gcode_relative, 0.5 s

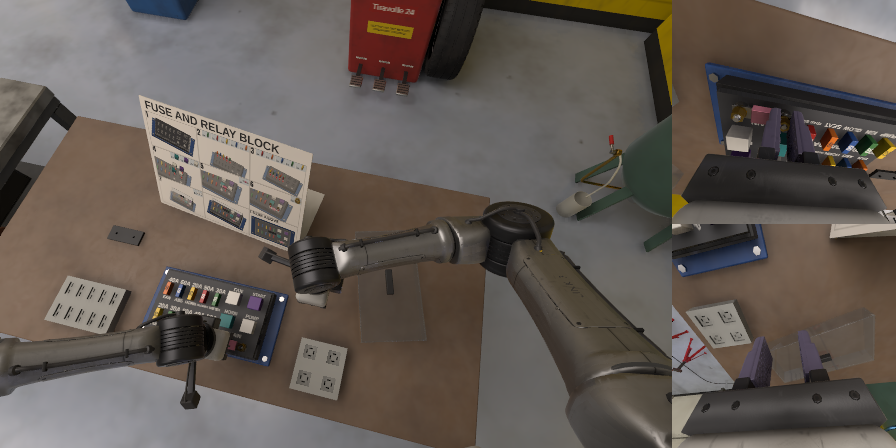R 338 0 1003, 0 0 -100, 91 -41 0, 35. L 277 242 919, -1 0 -100, 38 93 0, 12. Base. Head -11 69. Camera 215 -11 1660, 36 -7 -93, -20 -98 0

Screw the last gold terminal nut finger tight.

T2 G91 G1 X0.3 Y0.6 Z-0.2 A0.0 B0.0 C-31.6 S27.1
